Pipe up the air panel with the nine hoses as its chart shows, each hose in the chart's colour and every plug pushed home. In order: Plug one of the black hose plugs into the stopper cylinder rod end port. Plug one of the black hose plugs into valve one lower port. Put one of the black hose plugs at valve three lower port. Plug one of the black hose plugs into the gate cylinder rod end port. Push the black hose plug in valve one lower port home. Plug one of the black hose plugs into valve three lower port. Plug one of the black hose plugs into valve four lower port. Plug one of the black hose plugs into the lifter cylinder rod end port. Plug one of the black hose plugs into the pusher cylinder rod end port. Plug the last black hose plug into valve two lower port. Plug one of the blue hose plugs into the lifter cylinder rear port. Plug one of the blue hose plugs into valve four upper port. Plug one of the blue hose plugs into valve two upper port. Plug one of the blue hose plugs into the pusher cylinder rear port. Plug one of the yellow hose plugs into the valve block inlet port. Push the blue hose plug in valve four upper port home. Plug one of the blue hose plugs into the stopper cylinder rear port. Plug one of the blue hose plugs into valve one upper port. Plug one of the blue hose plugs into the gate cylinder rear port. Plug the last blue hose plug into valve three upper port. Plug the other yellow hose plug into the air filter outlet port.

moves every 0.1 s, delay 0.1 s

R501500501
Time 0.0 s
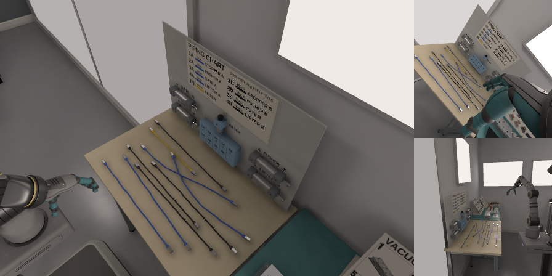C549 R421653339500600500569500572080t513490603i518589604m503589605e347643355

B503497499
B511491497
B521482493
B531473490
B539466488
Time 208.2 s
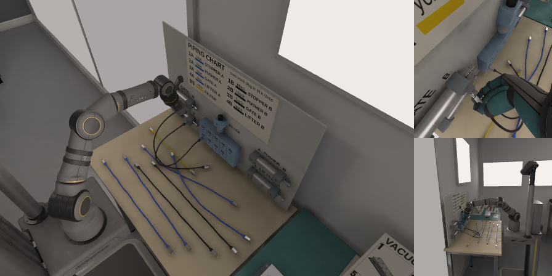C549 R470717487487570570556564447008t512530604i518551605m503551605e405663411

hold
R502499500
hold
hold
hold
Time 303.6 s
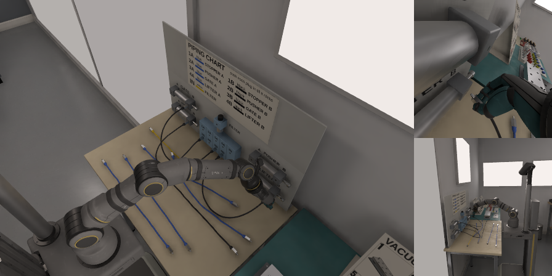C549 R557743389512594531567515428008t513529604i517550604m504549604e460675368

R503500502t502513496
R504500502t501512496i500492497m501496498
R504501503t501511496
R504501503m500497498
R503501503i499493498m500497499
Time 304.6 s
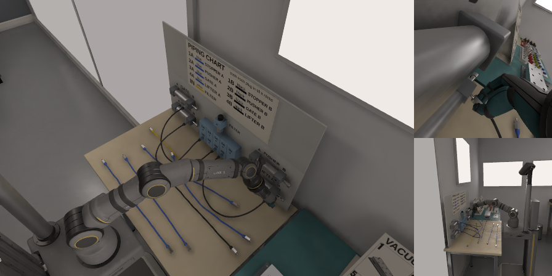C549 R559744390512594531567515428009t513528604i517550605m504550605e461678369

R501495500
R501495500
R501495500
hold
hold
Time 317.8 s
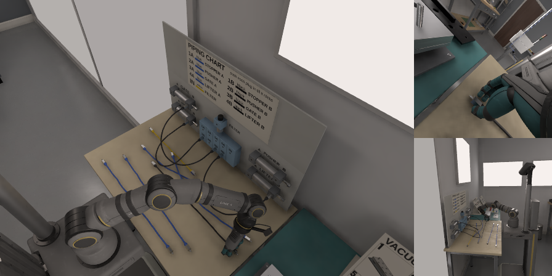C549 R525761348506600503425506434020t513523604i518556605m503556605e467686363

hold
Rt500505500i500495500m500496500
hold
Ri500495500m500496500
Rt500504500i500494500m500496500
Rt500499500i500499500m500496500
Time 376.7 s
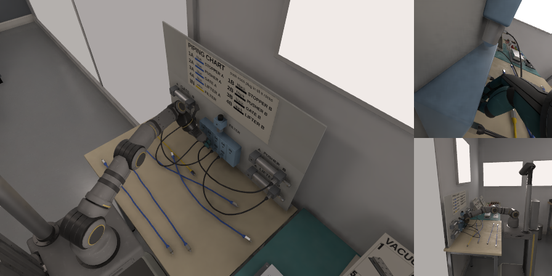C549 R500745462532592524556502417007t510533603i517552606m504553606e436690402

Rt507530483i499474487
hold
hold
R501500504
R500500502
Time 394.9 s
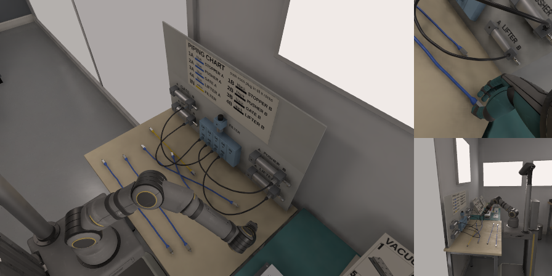C549 R539759359497600497561504579021t513522604i518556605m504556605e461672357

R500506500
hold
hold
hold
Rt500502500i500498500m500497500
Rt500505500i500496500m500495500
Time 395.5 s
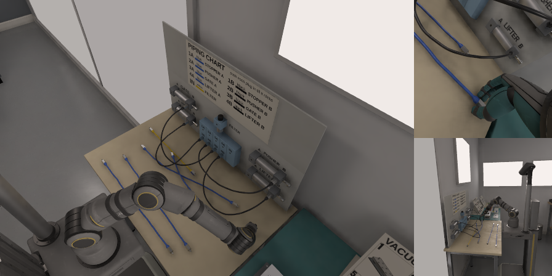C549 R539761359498600497561504579020t513522604i518555605m504556605e462673357

hold
Rt500504500i500495500m500495500
Rt500499500i500495500m499500500
Ri500495500
Ri500494500m500501500
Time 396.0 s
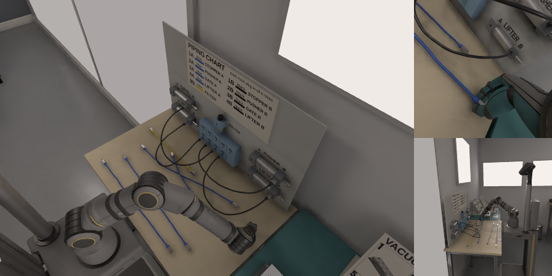C549 R539761359498600497561504579014t513525604i518552606m503552606e462673357

Ri500493500
Rt500503500i499497499m501498500
Rt501509498i499495497m500497499
Rt501514496i499492496m500495498
Rt502514496i499491496
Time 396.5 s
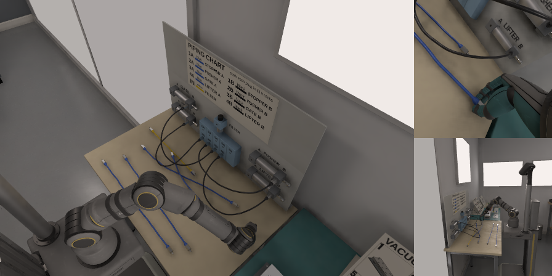C549 R539761359498600497561504579011t512526604i518549605m503550605e462673357

Rm500496499
hold
R500501500t501513496
R500500500
R500498500
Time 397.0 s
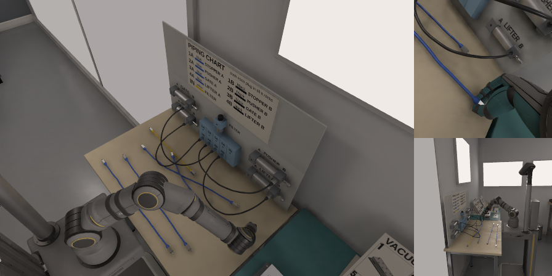C549 R538761359498600497561504579010t512526604i517548605m503549605e462673357

R500497500
R500495500t501511497i500493498m500498499
R500495500t501509498i500495499
R500494500t501509497e498499504
R500494499i500494498
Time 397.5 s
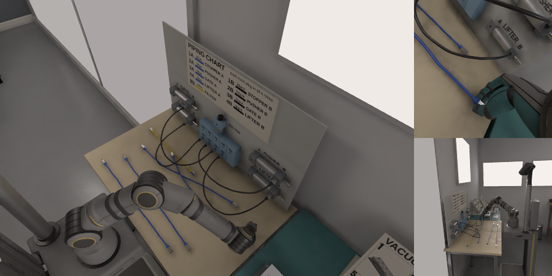C549 R538760359498600497561504579010t512526604i518549606m503550605e462672357

R499492498
R497491498
R497492497
R498493498
R499496498
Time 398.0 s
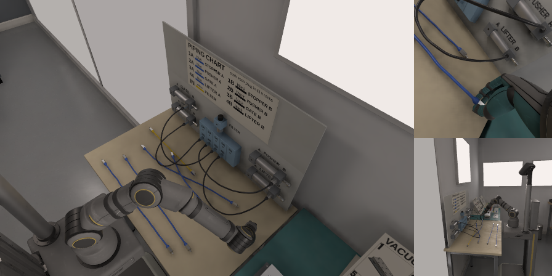C549 R538757358498600497561504579010t512526604i518548605m503550605e460670358

hold
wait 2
R499498499499501500500t501511497i499494498
R499495498498501499500t501514496i499491497m501496498
R497491495497502497500t502515496
R496487493496503496500t501515495i499490496m500495498
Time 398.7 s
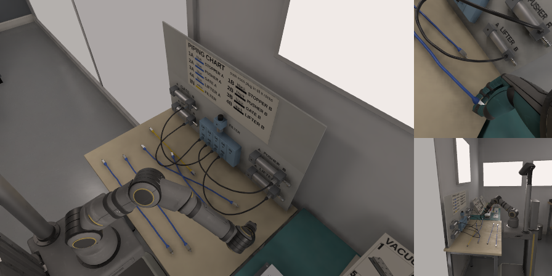C549 R537756358498600496562505579009t512527604i518548605m503550605e460670358

R495483490495504495500
R494480488494505494500m500495498
R494479487493505493500t502515495
R493478487493505493500
R493478487493505493500
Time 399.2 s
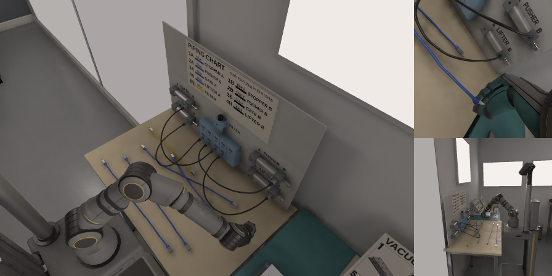C549 R536749353506599488567505574009t512527604i517548605m503549605e452661358

R492477486493505493500
R491477485493505493500t502516494i500490496
R489476483494504493500
R486474480494504494500
R483472477494503495500
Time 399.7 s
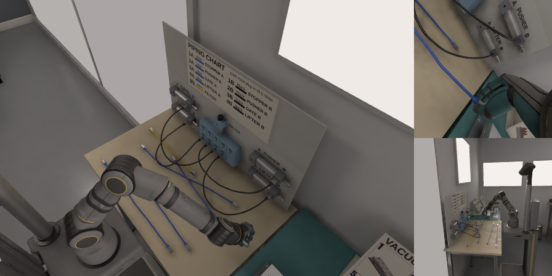C549 R533740348514597479572505570009t512527604i517548605m503549605e445655358

R481470475494503495500
R480470474494503495500
R480470474494503496500t502519493i499488495m500494497
R480470473495503496500t502521492i499487495m500493497
R480470473495503496500
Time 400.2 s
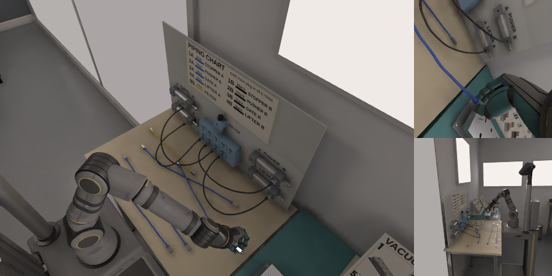C549 R526729337520594471575504566009t512527604i518548605m503549605e432647353

R480470473495502496500
R480470473494502496500i500486494
R480470473494502496500
R480470473494503496500
R481470473495503496500i498488495
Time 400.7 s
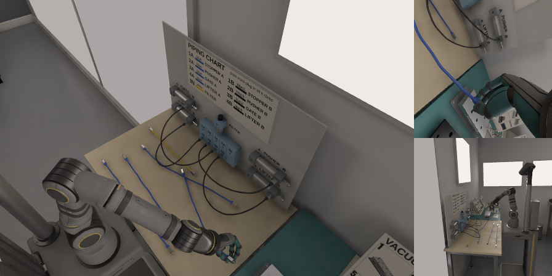C549 R518716326525590463577504563008t512527604i519547605m503549605e418642344

R482473475495503496500
R485476478495502496500
R488481484496502497500
R492487489
R496492494
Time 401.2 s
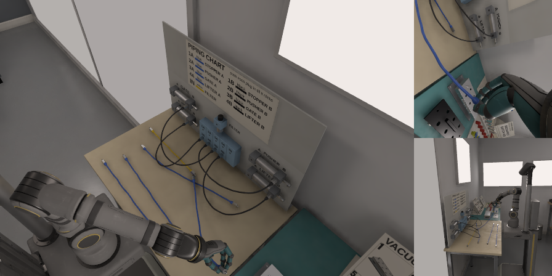C549 R511706316529586457580504561008t512527604i519547605m503549605e405642336

R499496497499500500500
hold
hold
hold
hold
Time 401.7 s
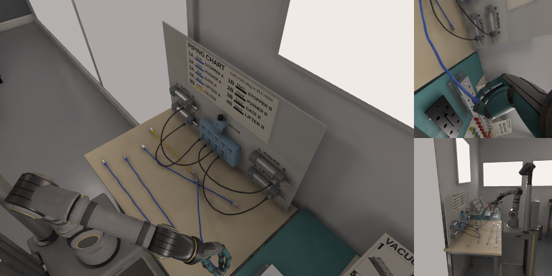C549 R509704315529585456580504560008t512527604i519547605m503549605e403642335

hold
hold
R501501501
Rt504521492
hold
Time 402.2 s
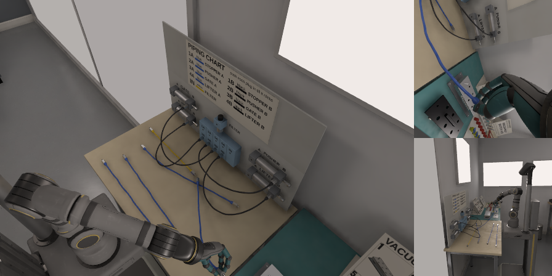C549 R509704315529585456580504560008t512527604i519547605m503549605e403642335

hold
hold
hold
R501499500
Re503498508
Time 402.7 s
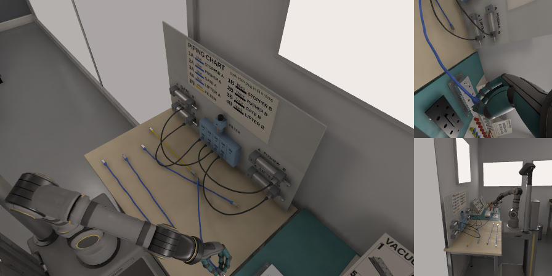C549 R509704315529585456580504560008t512527604i519547605m503549605e403642335

Re504498513
Re505498515
Re505498514
hold
Re504499512
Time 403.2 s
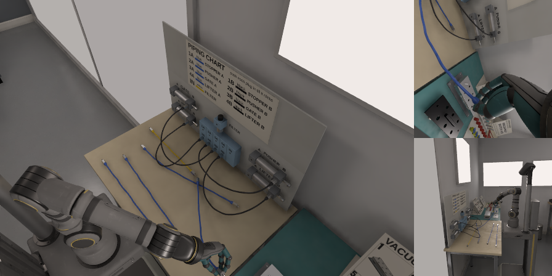C549 R510704315529585456580504560008t513527604i519547605m503549605e404642340

hold
Re504500512
hold
Re504499511
hold
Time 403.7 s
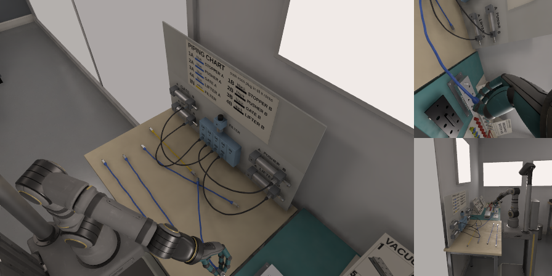C549 R510704315529585456580504560008t513528604i519547605m503549605e406642344

Re504500510
R499498501
R497494502499500499500
R493487503497500498500
R489480504496500497500
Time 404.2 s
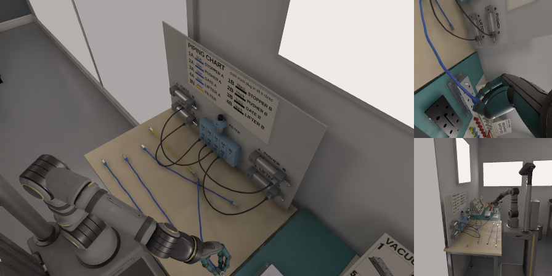C549 R509702315530584455580504560008t513528604i519548605m503549605e405642348

R484473505495500497500
R481468507494499496500
R480466507493499496500
R480466507493499496500e473508522
R481466507493500496500
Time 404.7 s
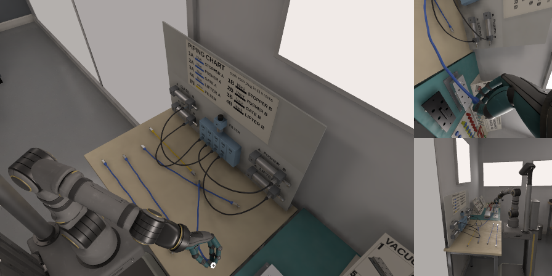C549 R502691317535579449580504560008t513528604i519548605m503549605e396643353

R481466507493500496500
R480465507493500496500
R480465507494500496500
R480465506494500496500
R480464506494499496500
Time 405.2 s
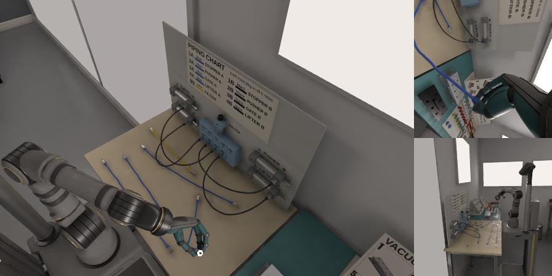C549 R494677319539571442580505560008t513528604i519548605m503549605e386647361

R480464506493499496500
R481466508493498496500e484512514
R485473512494497497500
R491481517495494499500
R500491524497491501500e495503504
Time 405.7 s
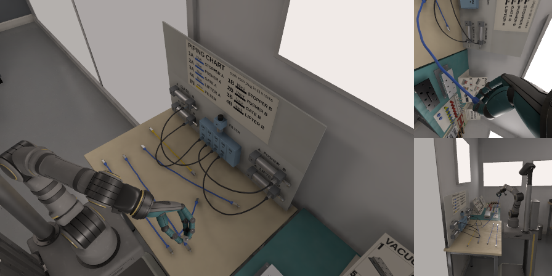C549 R486663323545563437578506562008t513528604i519548605m503549605e378652366

R507501531499487503500e501500501
R512508536500484505500e505497500
R515513540500482506500
R517515542501481507500
R518517542501481507500
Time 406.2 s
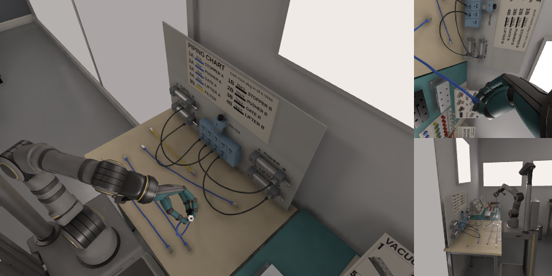C549 R489665336553565445565511575008t513528604i519548605m503549605e379652367

R518517543501481507500
R518518544501480507500
R518519543500481507500
R519521541499481507500t502521491m501492496
R520523539498482507500
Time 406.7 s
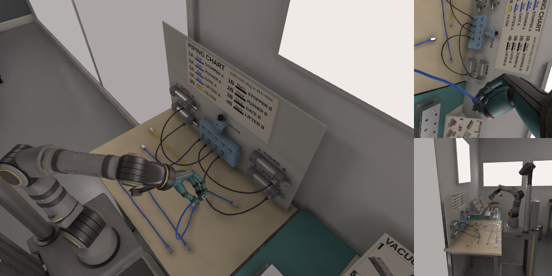C549 R496672353558571460541516590008t513528604i519548605m503549605e383648360

R520526536497483508500
R520529535495484508500
R520531533494484508500
R520532533493484508500
R520532533493484508500
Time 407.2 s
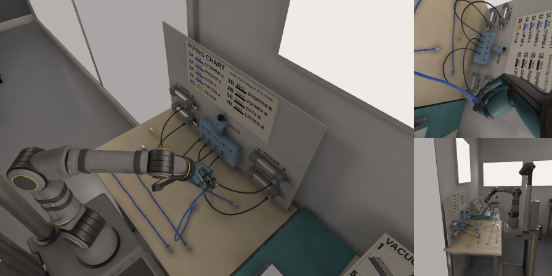C549 R504685369558576470515526595008t512528604i519547605m504549605e398642352

R520533533493484508500
R520532532494484508500
R519529530494486507500
R516525527495488506500
R512519521496491504500
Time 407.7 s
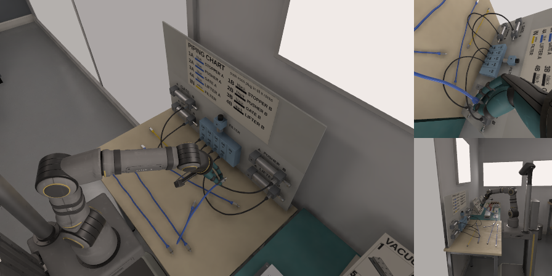C549 R511696381556579474494535594008t512528604i519547605m504549605e413642348

R508513515497493503500
hold
R503503503
hold
R501500500t504521491
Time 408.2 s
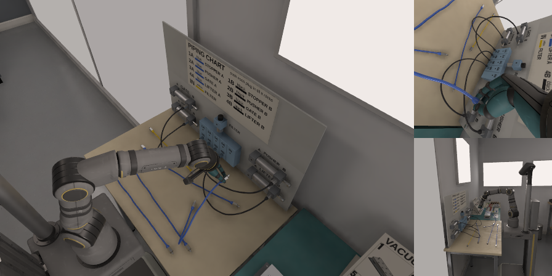C549 R514701386555580475486538591008t512528604i519547605m504549605e422643346

hold
hold
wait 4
R503502503500499500500
R506505506499498500500
R512510513498497501500
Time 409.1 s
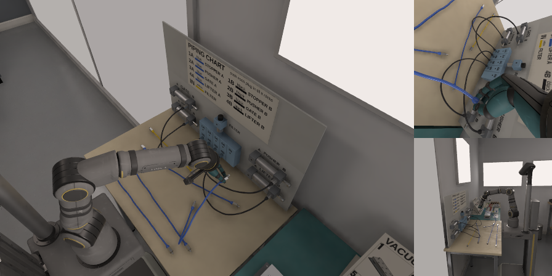C549 R514701386555580476486538591008t513528604i519548605m504549605e422643346

R517516519496495501500
R523521526495494501500
R527526531494492501500e548521503
R529531533493492501500
R527535532493491501500
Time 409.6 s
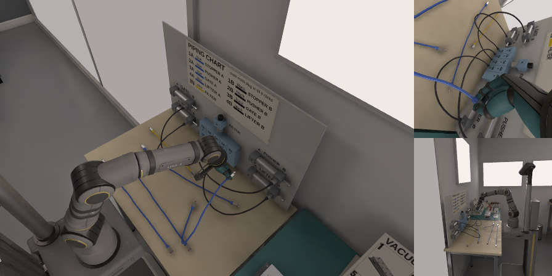C549 R520707394556579475479542588008t513528604i519548605m504549605e434647347

R524539528493491500500
R521543524492490500500
R518545520492489501500
R514545516491489501500
R510545512491488501500
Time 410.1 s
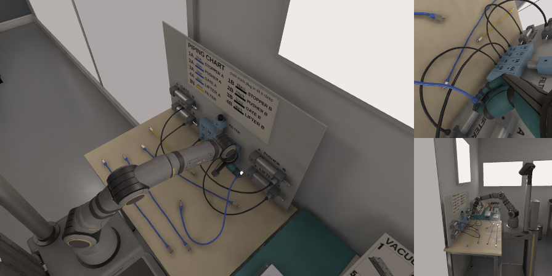C549 R530723405558578474467551580008t513528604i519548605m504549605e451659353

R505543508490487501500i497487495
R503538504490487501500
R502531503491489501500
R505523504494492501500
R507515506496495501500
